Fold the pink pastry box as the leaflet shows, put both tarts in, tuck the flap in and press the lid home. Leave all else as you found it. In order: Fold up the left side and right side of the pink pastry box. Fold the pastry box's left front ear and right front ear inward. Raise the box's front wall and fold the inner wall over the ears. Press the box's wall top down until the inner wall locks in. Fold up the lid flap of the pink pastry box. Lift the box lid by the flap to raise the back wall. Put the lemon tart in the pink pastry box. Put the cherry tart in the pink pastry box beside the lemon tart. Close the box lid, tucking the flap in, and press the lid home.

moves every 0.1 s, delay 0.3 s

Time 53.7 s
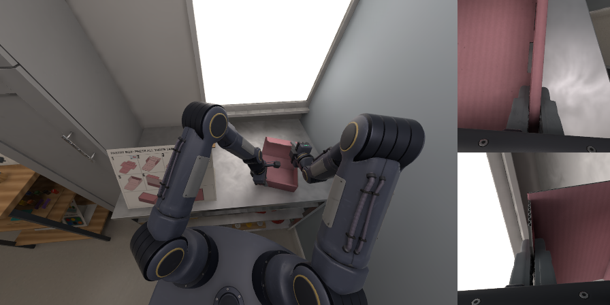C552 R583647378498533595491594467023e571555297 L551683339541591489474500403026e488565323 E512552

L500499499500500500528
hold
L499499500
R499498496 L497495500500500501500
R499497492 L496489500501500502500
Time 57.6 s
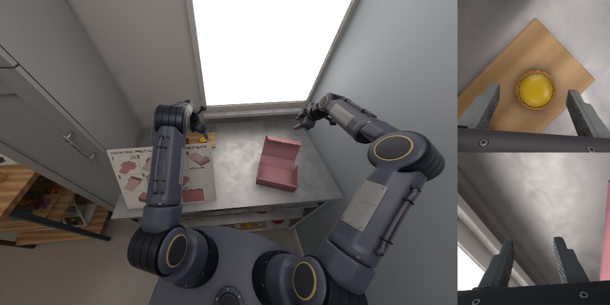C552 R591637403485586549464542417044e597568297 L462671417519597518571500429076e460577337 E512552

L500507497500500500497
L500515496
L500521496
L500522497
L501518498500500500497
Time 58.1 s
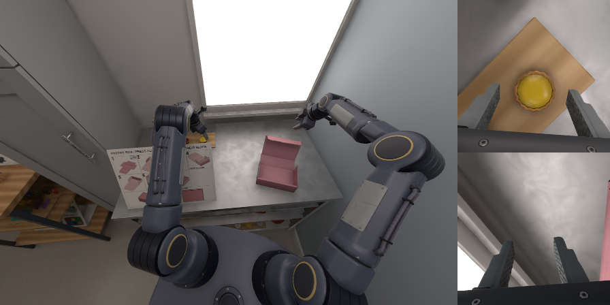C552 R591637403485586549464542417044e597568297 L462675416518597518571500429074e460578337 E512552

L500510499
L500504499500500500497
hold
L500500499500500500497
hold
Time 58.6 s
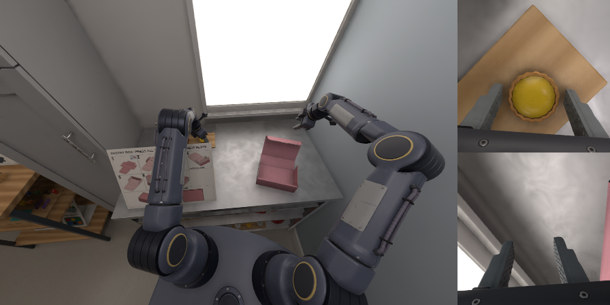C552 R591637403485586549464542417044e597568297 L463682416519597518571500429067e460583339 E512552

L500499499500500500497
hold
L500499499500500500497
hold
L499499499501500500497
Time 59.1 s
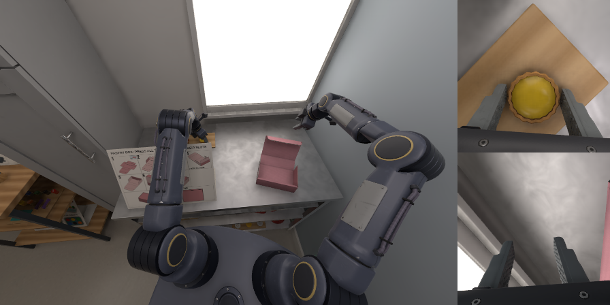C552 R591637403485586549464542417044e597568297 L463682416519597518571499429061e460583339 E512552

hold
L500499499500500500497
hold
L500499498500500500497
L500499498500500500497
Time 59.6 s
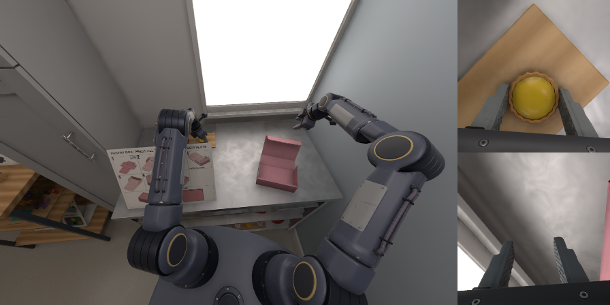C552 R591637403485586549464542417044e597568297 L463682416519597518571500429055e460583339 E512552

L500499499500500500497
L500499499500500500497
L499498499500500500497
L500493499500500500497
L501488499500500500497
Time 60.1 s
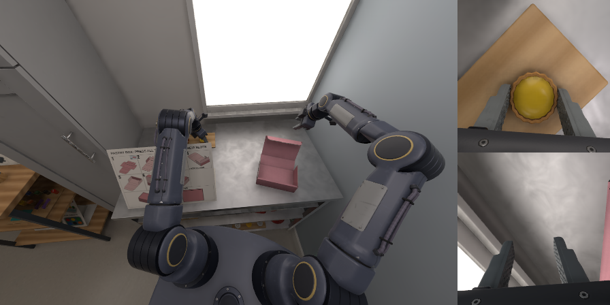C552 R591637403485586549464542417044e597568297 L463682416518597518571500429051e460583339 E512552

L508481496500502500497
L516477492500504500500
L531478486500508500497
L544483480500512500500
L553485477500514500497
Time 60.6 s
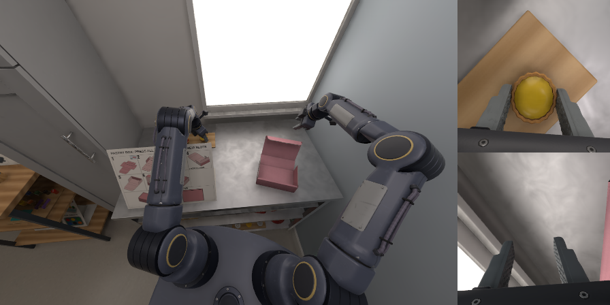C552 R591637403485586549464542417044e597568297 L468674414519597517567500426049e462577337 E512552

L555487475500515500500
L557488474500515500497
L557488474500515500500
L556488473500515500500
L554490471500516500497
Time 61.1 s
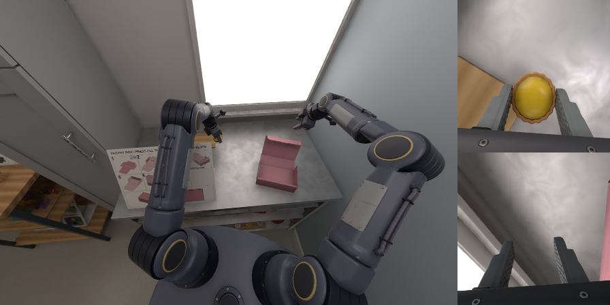C552 R591637403485586549464542417044e597568297 L493668403523597512548500412047e473568330 E512552

L553494468500516500500
L553497464500515499500
L552498463500515499500
L550498463499515500500
L550499462499516500497
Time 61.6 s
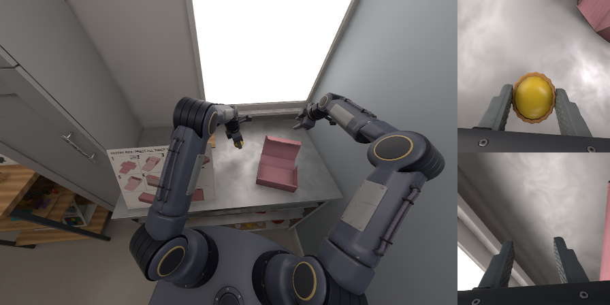C552 R591637403485586549464542417044e597568297 L525664385526597505519500402047e484563322 E512552

L551500461500516500500
L551499461500515500500
L549499463500515499500
L546505466500514499500
L543512470500511500500
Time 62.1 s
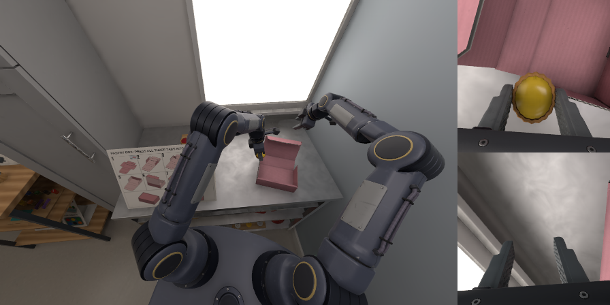C552 R591637403485586549464542417044e596568297 L550664367525597498493500400046e497563315 E512552

L534523477500508500500
L523532486500504499500
L512534493
L505529497
L501520499
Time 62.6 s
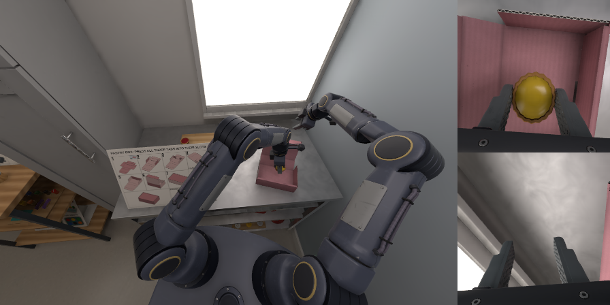C552 R591637403485586549464542417044e596568297 L571675353525597493474500403046e509572312 E512552

L499514499
L498508500
L498504500
hold
hold
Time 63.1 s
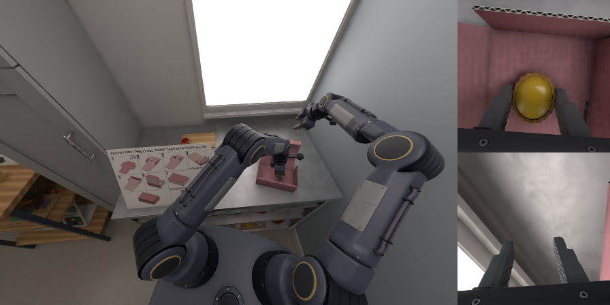C552 R591637403485586549464542417044e596568297 L572684352525597493475500403046e512578314 E512552

hold
hold
hold
L498499500
hold
hold
hold
L499499499500501500529
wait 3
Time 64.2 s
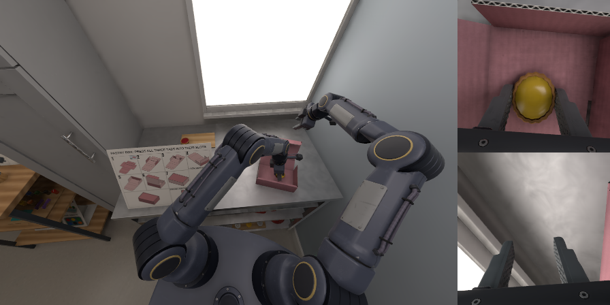C552 R591637403485586549464542417044e596568297 L572685353525596493474500403046e512579315 E512552

hold
hold
hold
hold
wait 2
L499497499
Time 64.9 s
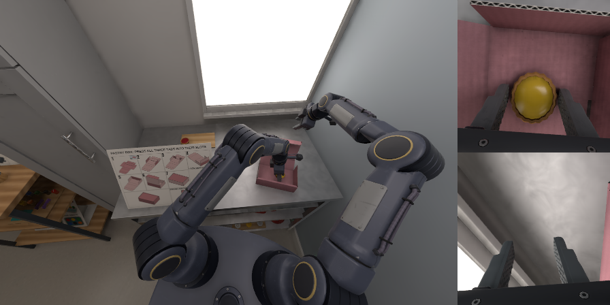C552 R591637403485586549464542417044e596568297 L572685353525597493474500404075e512579315 E512552

L499493499
L498483499
L497469499
L491460502500498500500
L482459508500496500500
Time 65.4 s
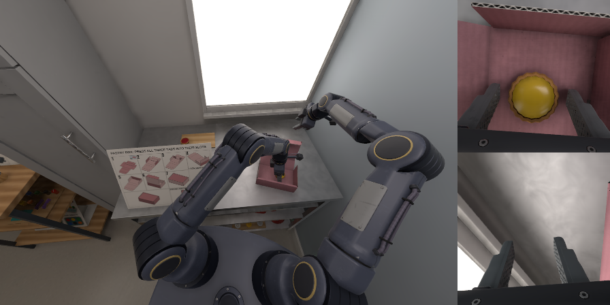C552 R591637403485586549464542417044e596568297 L572683352525596493474500404075e511577314 E512552

L470468517500494500500
L457482528500491500500
L449493535500488501500
L447498537500487500500
L444499539500487500500
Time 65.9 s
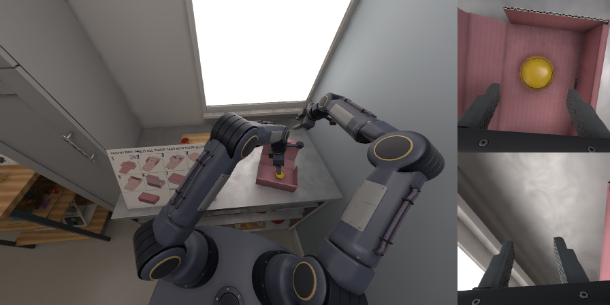C552 R591637403485585550464542417044e596568297 L560664360526596496483500401075e501564313 E512552

L445499537500487500500
R499499499 L443499538500487500500
L445499538500487500500
L444499536500487500500
L443500532500487500500
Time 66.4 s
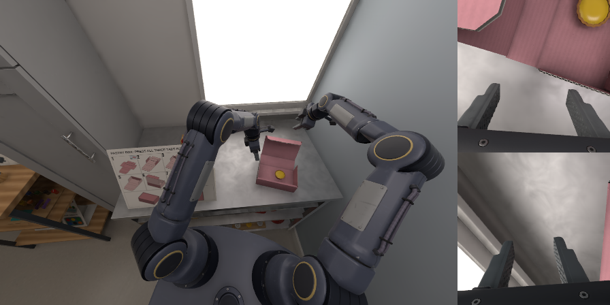C552 R591637403485586549464542417044e597568297 L534664379526597501505500400075e487563321 E512552

L440502527501487501500
L438504522501487501500
L436504517500487500500
L435505515500487500500
L434505515500487500500
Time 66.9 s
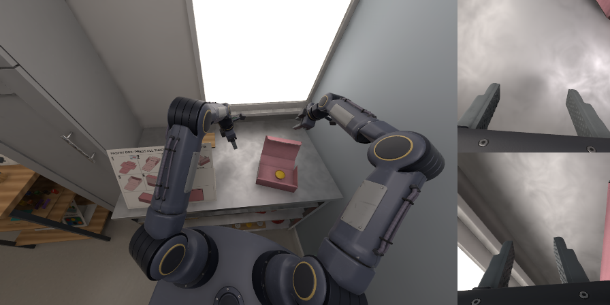C552 R591637403485586549464542417044e597568297 L500665397524597508531500405075e474565327 E512552

L435505514500487500500
L435505514500487500500
L435505515501486500500
L436506514500487500500
L437505514500487500500
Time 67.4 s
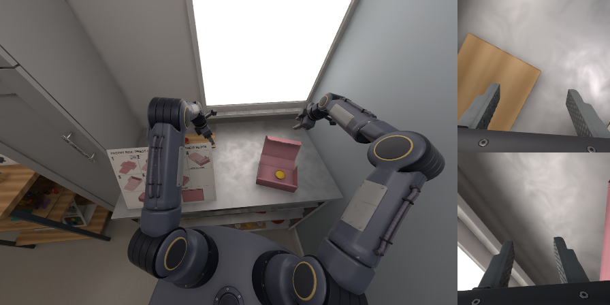C552 R591637403485586549464542417044e597568297 L465668406522597513553499415075e458569332 E512552

L448504511500489501500
L464502507501493501500
L480501504501496500500
L492500501
hold
